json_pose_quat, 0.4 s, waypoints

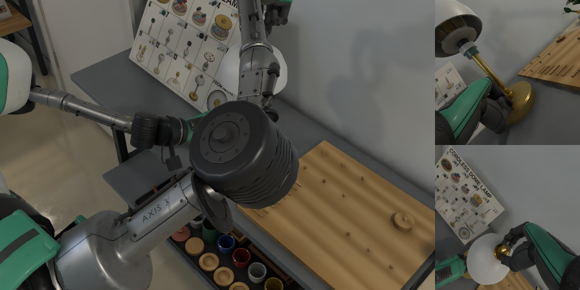R 611 -117 310, 0 -1 -100, 98 18 0, 17, tips 14 31 124, 25 63 125, 6 63 125, -9 40 61, -21 40 54. L 574 -95 22, 46 -24 -86, -76 40 -52, 0, tips 21 -44 80, 17 -51 125, 6 -44 75, -10 -40 66, -23 -39 60. Base. Camera -13 -540 770, 55 45 -71, 64 -77 1
{"right": {"position": [0.611, -0.117, 0.310], "rotation": [0.004, 0.640, 0.769, -0.002], "gripper": 0.017, "thumb": [0.014, 0.031, 0.124], "index": [0.025, 0.063, 0.125], "middle": [0.006, 0.063, 0.125], "ring": [-0.009, 0.040, 0.061], "little": [-0.021, 0.040, 0.054]}, "left": {"position": [0.574, -0.095, 0.022], "rotation": [0.138, -0.500, 0.824, -0.229], "gripper": 0.000, "thumb": [0.021, -0.044, 0.080], "index": [0.017, -0.051, 0.125], "middle": [0.006, -0.044, 0.075], "ring": [-0.010, -0.040, 0.066], "little": [-0.023, -0.039, 0.060]}, "base": [0.000, 0.000, 0.000]}

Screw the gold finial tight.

{"right": {"position": [0.615, -0.117, 0.310], "rotation": [0.007, 0.910, 0.414, 0.002], "gripper": 0.002, "thumb": [0.017, 0.046, 0.120], "index": [0.023, 0.054, 0.123], "middle": [0.006, 0.055, 0.122], "ring": [-0.010, 0.041, 0.058], "little": [-0.021, 0.040, 0.052]}, "left": {"position": [0.575, -0.093, 0.002], "rotation": [0.132, -0.503, 0.827, -0.215], "thumb": [0.022, -0.044, 0.080], "index": [0.018, -0.046, 0.123], "middle": [0.006, -0.043, 0.074], "ring": [-0.010, -0.040, 0.067], "little": [-0.022, -0.038, 0.060]}}
